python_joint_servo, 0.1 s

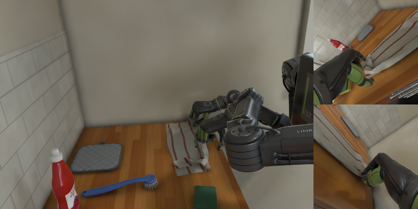R joints -19 16 42 125 -133 55 144, 378 -459 931, 46 -23 -85, 89 13 45, 0, tips 10 29 123, 19 38 121, 6 45 63, -10 43 56, -22 42 51. L joints 77 -15 -94 99 -148 107 -80, 363 -179 982, 18 4 -98, -98 11 -17, 45, tips 15 -5 124, 15 -85 125, 6 -44 74, -10 -40 66, -21 -39 60. Torso joints 468. Camera 524 632 1495, 1 -92 -39, -100 2 -7
right.servo_j([-0.335, 0.277, 0.732, 2.183, -2.315, 0.954, 2.509])
right.gripper.move(0.000)
right.move_thumb(0.010, 0.029, 0.123)
right.move_index(0.019, 0.038, 0.121)
right.move_middle(0.006, 0.045, 0.063)
right.move_ring(-0.010, 0.043, 0.056)
right.move_little(-0.022, 0.042, 0.051)
left.servo_j([1.337, -0.269, -1.649, 1.730, -2.586, 1.865, -1.396])
left.gripper.move(0.045)
left.move_thumb(0.015, -0.005, 0.124)
left.move_index(0.015, -0.085, 0.125)
left.move_middle(0.006, -0.044, 0.074)
left.move_ring(-0.010, -0.040, 0.066)
left.move_little(-0.021, -0.039, 0.060)
torso.move(0.468)

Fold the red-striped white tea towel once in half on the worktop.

right.servo_j([-0.335, 0.276, 0.732, 2.180, -2.313, 0.952, 2.507])
right.move_thumb(0.016, 0.049, 0.117)
right.move_index(0.021, 0.026, 0.114)
right.move_ring(-0.010, 0.043, 0.055)
left.servo_j([1.403, -0.255, -1.605, 1.679, -2.452, 1.811, -1.429])
left.gripper.move(0.042)
left.move_thumb(0.015, -0.008, 0.124)
left.move_index(0.015, -0.086, 0.125)
left.move_little(-0.021, -0.039, 0.059)
